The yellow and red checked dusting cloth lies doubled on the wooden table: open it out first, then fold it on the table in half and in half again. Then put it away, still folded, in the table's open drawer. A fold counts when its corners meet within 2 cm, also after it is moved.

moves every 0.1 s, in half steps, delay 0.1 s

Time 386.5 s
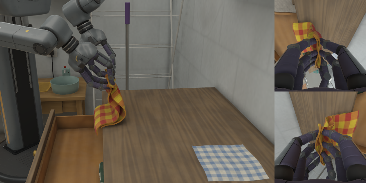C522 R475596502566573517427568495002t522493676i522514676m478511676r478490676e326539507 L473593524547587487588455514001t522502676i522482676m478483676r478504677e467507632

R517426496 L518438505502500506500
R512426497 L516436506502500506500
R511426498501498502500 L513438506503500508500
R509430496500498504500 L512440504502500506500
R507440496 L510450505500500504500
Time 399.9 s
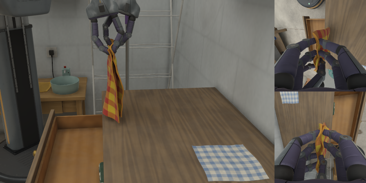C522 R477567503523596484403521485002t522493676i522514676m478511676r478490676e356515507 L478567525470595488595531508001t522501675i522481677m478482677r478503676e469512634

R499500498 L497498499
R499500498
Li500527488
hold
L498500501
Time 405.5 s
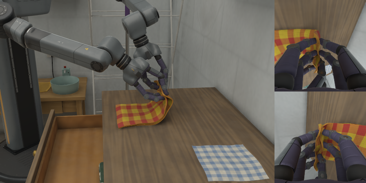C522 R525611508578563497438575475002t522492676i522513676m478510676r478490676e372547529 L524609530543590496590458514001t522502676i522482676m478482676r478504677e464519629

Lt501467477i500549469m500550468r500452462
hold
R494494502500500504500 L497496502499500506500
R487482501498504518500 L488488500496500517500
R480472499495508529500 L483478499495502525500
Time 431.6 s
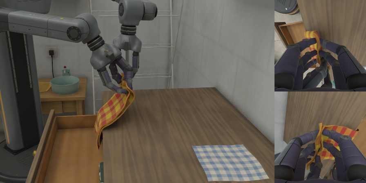C522 R490604500553585497425546453002t522493676i522514676m478510676r478490676e350534510 L489602521493600497600507494001t522501675i522481676m478482677r478503676e459520623

R544512505 L542514506500500493500
R544512505501500497500 L544514505500500493500
R545512504501498494500 L545512507501500490500
R543512503502498492500 L542510506500500488500
R538506504502498492500 L539508506500500488500
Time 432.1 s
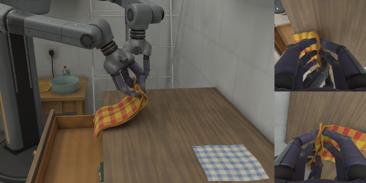C522 R502608502555583499426548452002t522493676i522514676m478510676r478490676e362536516 L501606523499600497600501494001t522501675i522481676m478482677r478503676e455521619

R531504504502498492500 L532506505500500488500
R518504502 L520502501
R504502500 L507500500
R499498498 Lt500469480i500547472m500548471r500455467
Lt500475484i500540478m500541477r500462474
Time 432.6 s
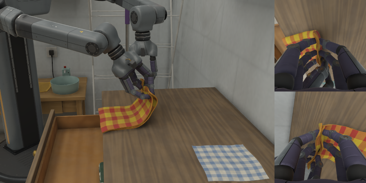C522 R510609503559580501429552453002t522493676i522514676m478510676r478490676e367538520 L508608524506600496600494494001t522501675i522481676m478482676r478503676e453521617

Lt500480489i500532485m500533484r500469481
Lt500484492i500526489m500527488r500475486
R496492500500504504500 L494494502499498503500
R486478500501512513500 L482480502500496504500
R477466501500518522500 L474470500501492509500
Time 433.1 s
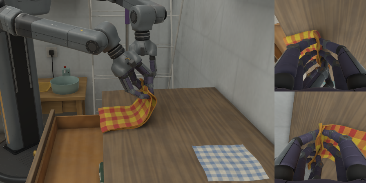C522 R509608502557582499427551455002t522493676i522514676m478510676r478490676e367537520 L507607524505600496600495496002t522502676i522481677m478482677r478504677e454521618

R472460501499520524500 L469466501500490512500t500480489i500531485m500532484r500470482
R471460500498522527500 L467464500500492514500t500477487i500536482m500537481r500466478
R471460500497522528500 L467464497501492516500t500480489i500531485m500532484r500470482
R472462501496520527500 L468466499501492516500t500477487i500536482m500537481r500466478
R471462502496518527500i500451467 L467466500500494519500t500483490i500528487m500529486r500473484
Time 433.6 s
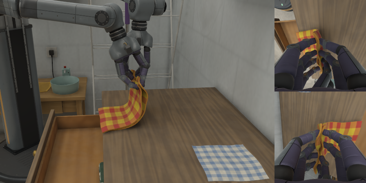C522 R500598502536592489410532470002t522493676i522514676m478511676r478490676e371527518 L498597523494600496600507504001t522502676i522481677m478482677r478503676e458518621

R471460502496518527500 L467466500500496519500t501481489i500531485m500532484r500470482
R469460501494516528500 L466466498501496521500t501477487i500536482m500537481r500466478
R471460502494516528500 L464466499501496521500t501474484i500540478m500541477r500462474
R472462504492516529500 L463468498502498522500t501472482i500544474m500545473r500458470
R473464503492514529500 L466470498502500522500t501469479i500548470m500549469r500455466
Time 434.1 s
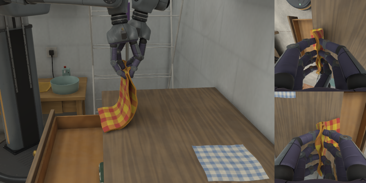C522 R491588501514597482402511483002t522493676i522514676m478511676r478490676e375518519 L490587523474596493596527509001t522501675i522481677m478482677r478503676e459517622

R477468505493512526500 L467474497503500519500t501468478i500550468m500551467r500453464
R484478505492508522500 L476482499503500512500
R494490506 L484492498
hold
hold
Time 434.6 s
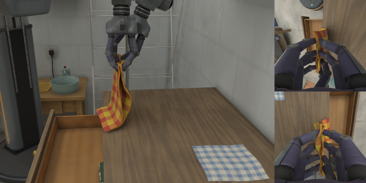C522 R485583501500598479401497489002t522493676i522514676m478511676r478491675e380513522 L485582523460591491591541510001t522501675i522481677m478482677r478503676e457516620

hold
hold
hold
hold
hold
hold
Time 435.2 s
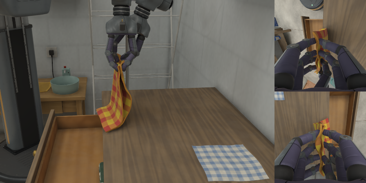C522 R485583501499598479401497489002t522493676i522514676m478511677r478491675e380513522 L485582523460591491591541510001t522501675i522481677m478482677r478503676e457516620

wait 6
R492486503501502502500 L484488498503504501500
R484472501504502500500 L475474497498504504500
R483464499503500501500 L475466497498502504500
R484462498501500502500 L482466502499500506500t501471481i500546472m500547471r500457468
R488462500 L487466501502500506500t501468478i500550468m500551467r500454464
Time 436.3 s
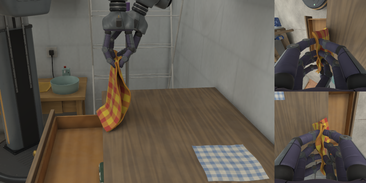C522 R483579501501598482401499489002t522493676i522514676m478511676r478491675e376512519 L482578522457590490590544508001t522501675i522481677m478482677r478503676e460516623

R491468501 L491472501502502506500
R494482499 L493484500
R499494498
hold
L501500502
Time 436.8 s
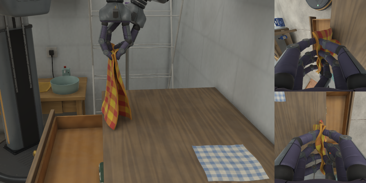C522 R480572500500598483401498489002t522493676i522514676m478511677r478491675e374509517 L479571522454588490588547508001t522501675i522481677m478482677r478503676e460514623

hold
hold
R500498500
hold
hold
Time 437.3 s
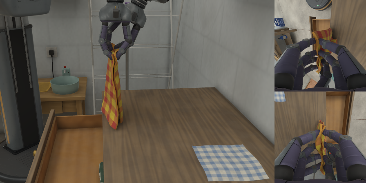C522 R480572500500598483401498489002t522493676i522514676m478511677r478491675e374509518 L479571522454588490588547508001t522501675i522481677m478482677r478503676e460514623

hold
hold
hold
hold
hold
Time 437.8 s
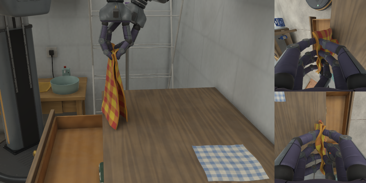C522 R480572500500598483401498489002t522493676i522514676m478511677r478491675e374509518 L479571522454588490588547508001t522501675i522481677m478482677r478503676e460514623

hold
hold
hold
hold
hold
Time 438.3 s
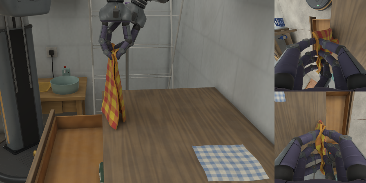C522 R480572500500598483401498489002t522493676i522514676m478511677r478491675e374509518 L479571522454588490588547508001t522501675i522481677m478482677r478503676e460514623

hold
hold
hold
hold
R514490500502496489500 L513490501501502490500
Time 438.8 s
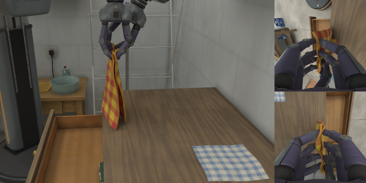C522 R480572500500598483401498489002t522493676i522514676m478511677r478491675e374509518 L479571522454588490588547508001t522501675i522481677m478482677r478503676e460514623

R528482499508492478500 L526480500500504478500
R533476495509490473500 L534476497500504471500
R537478495508486468500 L538476497501504468500
R540482496507486467500 L541478497501504468500
R540486496507486467500 L541484497501504468500
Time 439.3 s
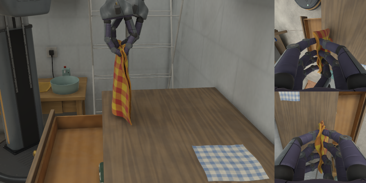C522 R488567500520597489403518481002t522493676i522514676m478511676r478490676e369511514 L487567522472595491596529506001t522501675i522481676m478482677r478503676e462509624

R540490496506486465500 L541490497503504467500
R540496496503486465500 L540494496503504467500t500471481i500546473m500547472r500457469
R539500494502486466500 L540498496502504470500t500468478i500550469m500550468r500453464
R539502494502484466500 L540500496503504472500
R539506494500486467500 L542502495503502472500t500472482i500543475m500544474r500459471
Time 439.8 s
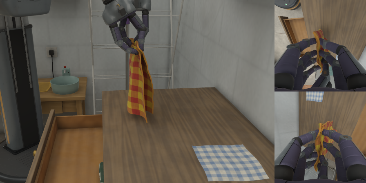C522 R501565499550587497417547470002t522493676i522514676m478511676r478490676e362518511 L499564521500600493600500502001t522501675i522481676m478482677r478503676e462503625

R540506496499486465500 L542502495503502472500t500473484i500542477m500543476r500460473
R540506496496486464500 L540504496503504472500t500478488i500535483m500536482r500467479
R539508494496486464500 L538504497503502472500t500484491i500527488m500528487r500474485
R539510494494488466500i500452468 L538504497503502472500t500484492i500526489m500527488r500475486
R537512495494488466500 L540506496504502473500
